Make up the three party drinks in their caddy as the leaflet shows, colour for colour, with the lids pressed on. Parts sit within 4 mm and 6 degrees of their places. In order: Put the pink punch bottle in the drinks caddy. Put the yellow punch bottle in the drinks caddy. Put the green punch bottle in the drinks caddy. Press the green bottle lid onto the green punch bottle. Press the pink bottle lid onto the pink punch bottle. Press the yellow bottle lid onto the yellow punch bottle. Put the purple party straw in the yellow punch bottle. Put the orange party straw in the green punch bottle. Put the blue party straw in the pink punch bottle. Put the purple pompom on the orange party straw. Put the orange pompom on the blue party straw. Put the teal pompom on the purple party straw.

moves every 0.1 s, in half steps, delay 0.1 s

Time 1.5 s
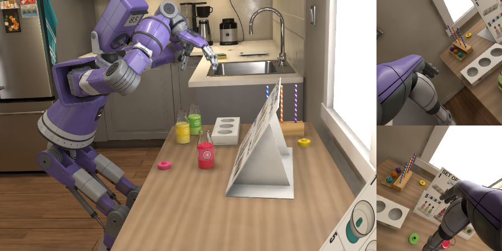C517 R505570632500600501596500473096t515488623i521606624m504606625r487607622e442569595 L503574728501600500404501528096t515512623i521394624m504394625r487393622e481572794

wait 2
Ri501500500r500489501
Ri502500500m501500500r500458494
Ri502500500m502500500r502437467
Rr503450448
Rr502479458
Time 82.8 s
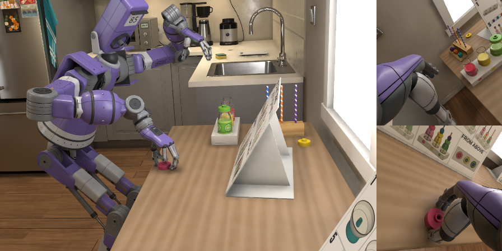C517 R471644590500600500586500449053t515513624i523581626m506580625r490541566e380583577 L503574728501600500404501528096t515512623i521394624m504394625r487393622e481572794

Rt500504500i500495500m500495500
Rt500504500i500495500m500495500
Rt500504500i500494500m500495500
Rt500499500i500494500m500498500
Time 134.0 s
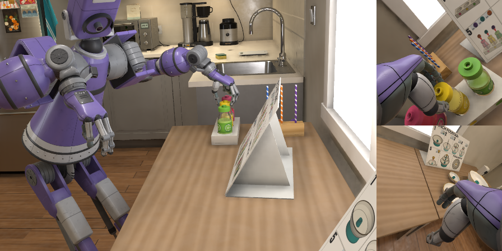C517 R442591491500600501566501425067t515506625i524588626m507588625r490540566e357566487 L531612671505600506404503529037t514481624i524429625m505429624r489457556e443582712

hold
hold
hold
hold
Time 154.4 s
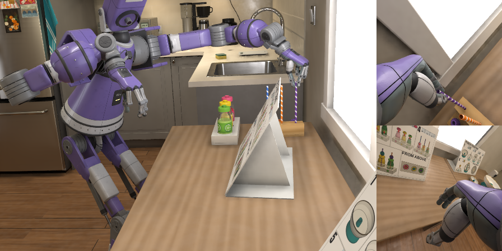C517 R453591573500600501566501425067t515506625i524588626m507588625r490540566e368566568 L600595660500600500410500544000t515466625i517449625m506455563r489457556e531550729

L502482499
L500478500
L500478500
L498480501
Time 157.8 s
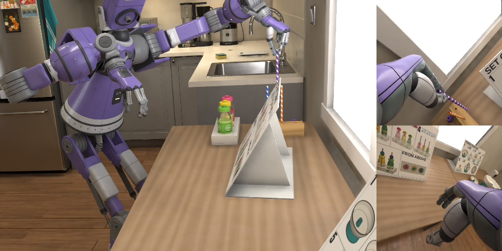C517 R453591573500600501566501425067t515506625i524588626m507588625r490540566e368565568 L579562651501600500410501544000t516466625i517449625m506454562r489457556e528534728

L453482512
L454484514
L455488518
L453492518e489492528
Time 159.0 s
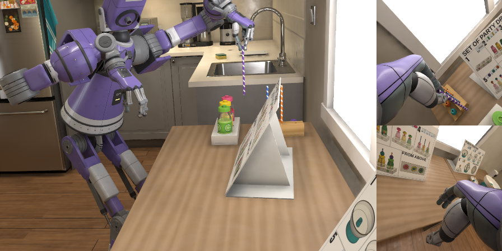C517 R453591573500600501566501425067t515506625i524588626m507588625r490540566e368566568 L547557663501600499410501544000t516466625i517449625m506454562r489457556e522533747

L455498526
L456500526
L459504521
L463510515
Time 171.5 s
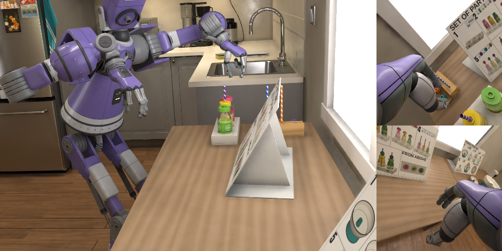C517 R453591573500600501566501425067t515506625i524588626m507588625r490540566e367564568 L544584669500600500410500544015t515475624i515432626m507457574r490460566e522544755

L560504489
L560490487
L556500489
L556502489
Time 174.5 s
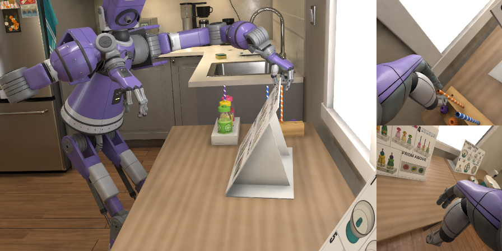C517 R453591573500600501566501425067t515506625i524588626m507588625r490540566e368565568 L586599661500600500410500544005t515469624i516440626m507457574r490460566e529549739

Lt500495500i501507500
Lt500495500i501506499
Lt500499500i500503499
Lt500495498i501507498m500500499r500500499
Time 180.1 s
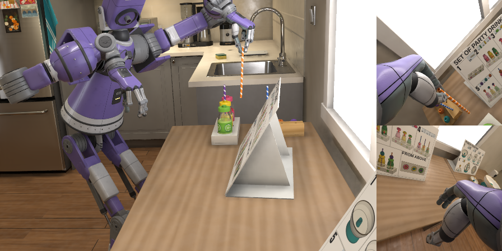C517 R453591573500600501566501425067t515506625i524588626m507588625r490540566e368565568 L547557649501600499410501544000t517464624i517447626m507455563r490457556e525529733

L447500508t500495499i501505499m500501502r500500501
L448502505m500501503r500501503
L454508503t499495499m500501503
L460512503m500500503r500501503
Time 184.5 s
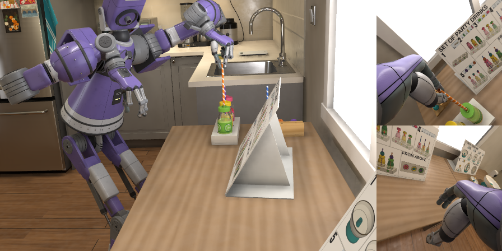C517 R453591573500600501566501425067t515506625i524588626m507588625r490540566e368565568 L529572651504600499410504544000t516466625i517447626m507456567r490459560e525531735

L501512502
L501512502
L502512499
L502512499
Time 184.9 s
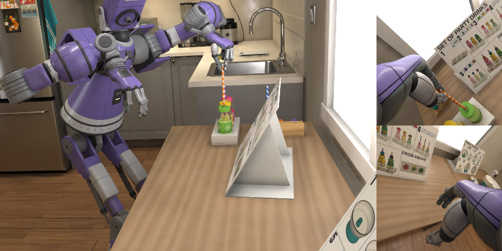C517 R453591573500600501566501425067t515506625i524588626m507588625r490540566e368565568 L529574651504600499410504544000t516466625i517447626m507456567r490459560e526532736

L500512500
L498512501
L498512501
L500512500
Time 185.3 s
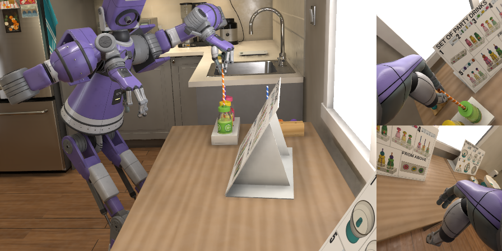C517 R453591573500600501566501425067t515506625i524588626m507588625r490540566e368565568 L529577651504600499410504544000t516466625i517447626m507456567r490459560e526533736

L500512500
L498512501e499498503
Re498496501 L498514501
L500512500
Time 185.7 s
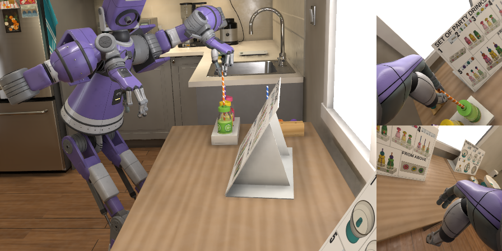C517 R453591573500600501566501425067t515506625i524588626m507588625r490540566e368566568 L529580652504600499410504544000t516466625i517447626m507456567r490459560e526534736

L502512499
L502514499
L500512500
L498510501
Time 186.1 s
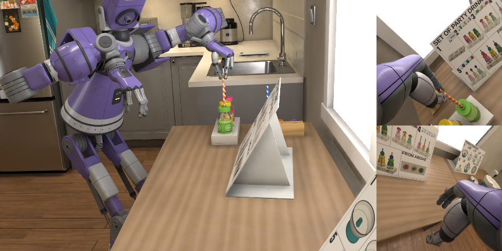C517 R453591573500600501566501425067t515506625i524588626m507588625r490540566e368565568 L529582651504600499410504544000t516466625i517447626m507456567r490459560e527535735

L499512503
L501512502
L500514500
L500512500
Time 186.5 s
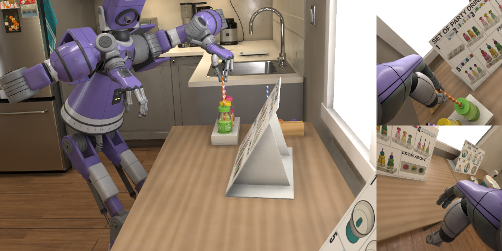C517 R453591573500600501566501425067t515506625i524588626m507588625r490540566e368565568 L529584652504600499410504544000t516466625i517447626m507456567r490459560e527536736

L499512498
L501510497
L501510497
L500512500
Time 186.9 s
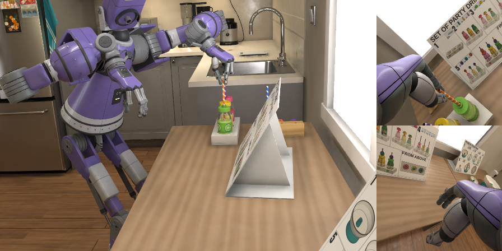C517 R453591573500600501566501425067t515506625i524588626m507588625r490540566e368565568 L529587651504600499410504544000t516466625i517447626m507456567r490459560e527537735

L500512500
L501512502
L501510502
L498512501
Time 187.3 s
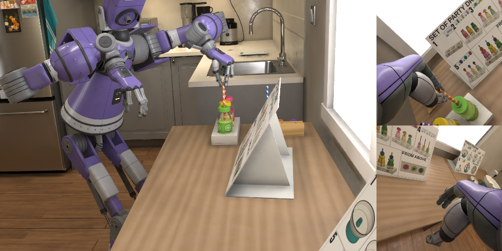C517 R453591573500600501566501425067t515506625i524588626m507588625r490540566e368565568 L529589652504600499410504544000t516466625i517447626m507456567r490459560e528538735

L498512501
L498512501
L500512500
L500512500
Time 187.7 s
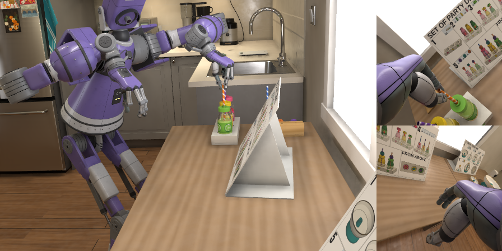C517 R453591573500600501566501425067t515506625i524588626m507588625r490540566e368565568 L529592652504600499410504544000t516466625i517448626m507456567r490459560e528540735

L500512500
L500510500
L500512500
L500512500t499493498i500504499
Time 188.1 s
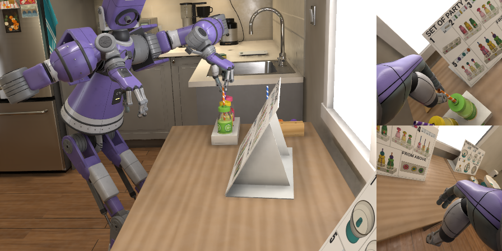C517 R453591573500600501566501425067t515506625i524588626m507588625r490540566e368565568 L529594652504600499410504544000t516466625i517448626m507456567r490459560e528541735

L502512499
L501512497
L501512497
L501512497
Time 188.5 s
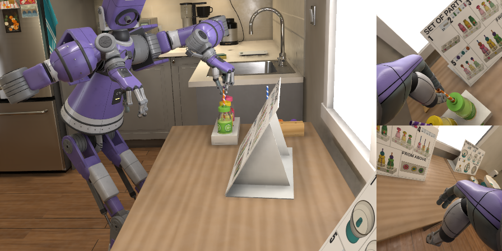C517 R453591573500600501566501425067t515506625i524588626m507588625r490540566e368565568 L529597651504600499410504544000t515465625i516447626m507456567r490459560e529542734

L500510500
L500498500t501493498i501506498
Lt502493498
L500498500m500500499r500500499
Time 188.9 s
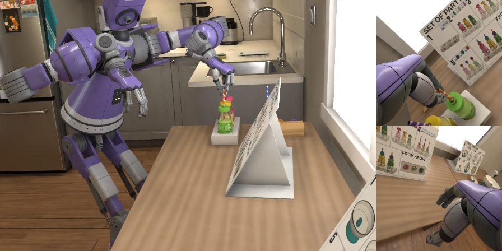C517 R453591573500600501566501425067t515506625i524588626m507588625r490540566e368565568 L529597651504600499410504544000t515464624i516447626m507456567r490459560e529543734

hold
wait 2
Lt501495498i501505498
Lt500498500i500502500
Lt500501500i500499500
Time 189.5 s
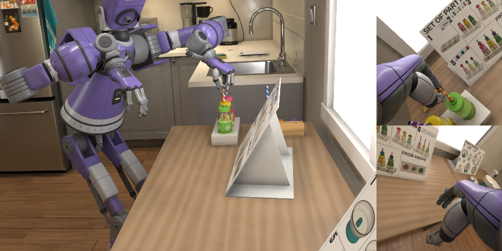C517 R453591573500600501566501425067t515506625i524588626m507588625r490540566e368565568 L529597651504600499410504544000t515464624i516447626m507456566r490459559e529543734

Lt500501500i500499500
Lt500502500i500498500
Lt500503500i499498500
Lt500506500i499493500m500500501r500500501
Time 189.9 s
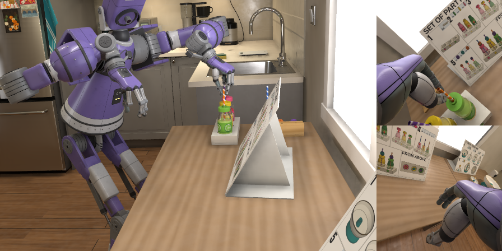C517 R453591573500600501566501425067t515506625i524588626m507588625r490540566e368565568 L529597651504600499410504544001t515466624i516445626m507456566r490459559e529543734

Lt500510500i499488500m500501503r500501504
Li499488499m500501504r500501505
Lt500504500m500501504r500501505
Lt501500500i500497500m500501503
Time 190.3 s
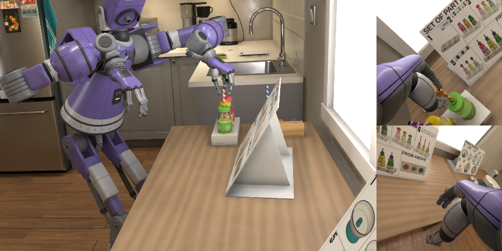C517 R453591573500600501566501425067t515506625i524588626m507588625r490540566e368565568 L529597651504600499410504544014t515475624i515435626m507456569r490460562e529543734

Lt500499500m500500502r500500502
Lm500500502
hold
Lm500499502
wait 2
Re507514497 L501496502e499506503
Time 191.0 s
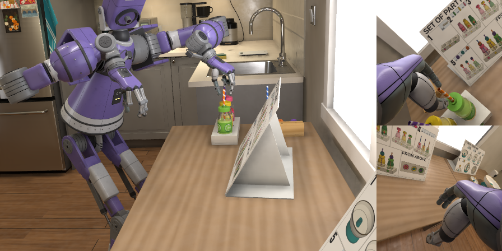C517 R453591573500600501566501425067t515506625i524588626m507588625r490540566e368565568 L529597651504600499410504544016t515475624i515431626m507456574r490460566e529543734

L503490501
L501478502
L500466500
L501462502
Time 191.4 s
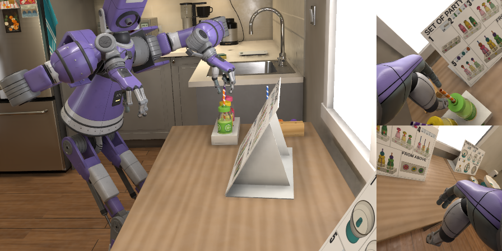C517 R453591573500600501566501425067t515506625i524588626m507588625r490540566e369567568 L529595651504600499410504544016t515475624i515431626m507456574r490460566e529543735

L505458502
L514460503
L524468506
L538484509
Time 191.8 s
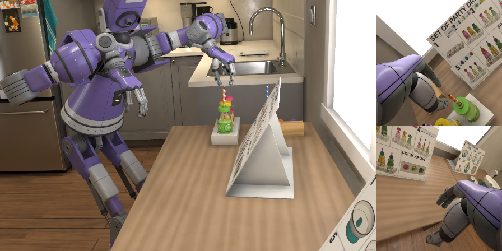C517 R453591573500600501566501425067t515506625i524588626m507588625r490540566e369567568 L530587652504600499410504544016t515475624i515431626m507456574r490460566e528540736

L547496511
L553500514501500502500
L555502513
L553502514e495504519
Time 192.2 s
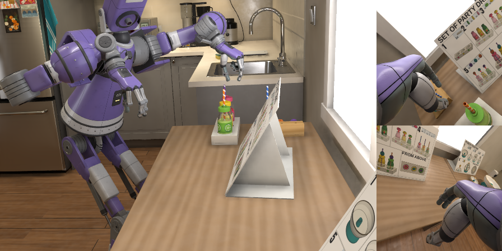C517 R453591573500600501566501425067t515506625i524588626m507588625r490540566e369567568 L541585654503600500410503544016t515475624i515431626m507456574r490460566e527542741

L551502514500500500500
L550498513
L552500512501500502500
L552498512
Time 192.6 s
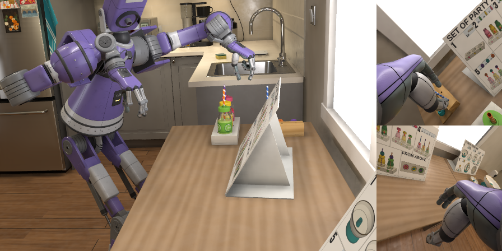C517 R453591573500600501566501425067t515506625i524588626m507588625r490540566e369567568 L552585657503600500410503544016t515475624i515431626m507456574r490460566e526543744

L552498512
L553498514500500500500
L553498514499500503500
L552500512
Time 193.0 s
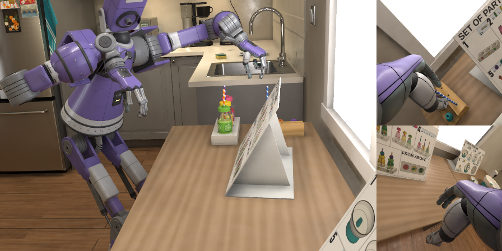C517 R453591573500600501566501425067t515506625i524588626m507588625r490540566e369567568 L561584659502600500410501544016t515475624i515431626m507456574r490460566e526544745

L549506511
L538516509
L524528508e501506502
L511540506
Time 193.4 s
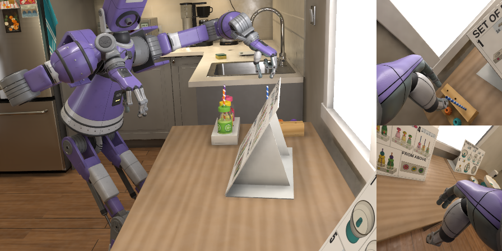C517 R453591573500600501566501425067t515506625i524588626m507588625r490540566e368567568 L572587662500600500410500544016t515475624i515431626m507456574r490460566e526546745

L505544502500500500500
L501546502
L499536498
L497526499
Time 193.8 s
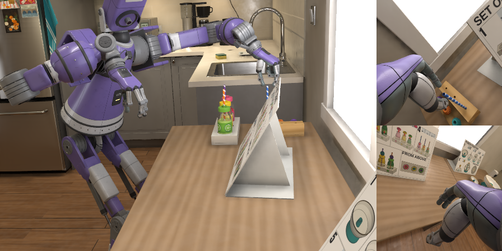C517 R453591573500600501566501425067t515506625i524588626m507588625r490540566e368566568 L573595663500600500410500544016t515475624i515431626m507456574r490460566e527549745

L498516501
L499508503
hold
hold
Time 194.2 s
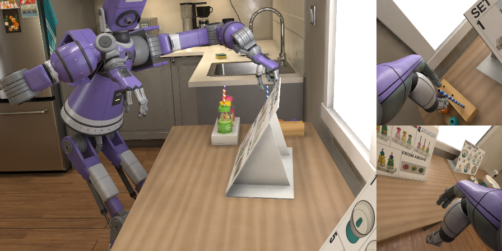C517 R453591573500600501566501425067t515506625i524588626m507588625r490540566e368566568 L572598663500600500410500544016t515475624i515431626m507456574r490460566e527550746

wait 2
L501502497
L501504497
L500504496
L500502496
hold
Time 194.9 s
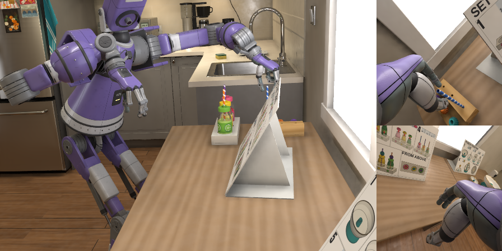C517 R453591573500600501566501425067t515506625i524588626m507588625r490540566e368566568 L573599662500600500410500544016t515475624i515431626m507456574r490460566e527550745

hold
hold
Lt500495500i500506500
hold
Lt500495500i500507500
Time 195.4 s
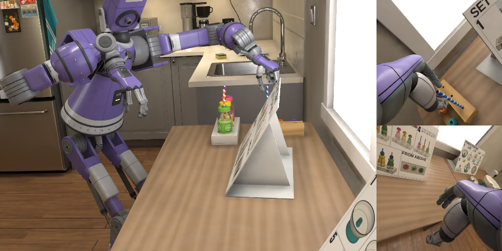C517 R453591573500600501566501425067t515506625i524588626m507588625r490540566e368566568 L573599662500600500410500544012t515473624i515434626m507456574r490460566e527550745

Lt500496500i501507500
Lt500496500i501507500
Lt500496500i501507500
Lt500495500i501507500
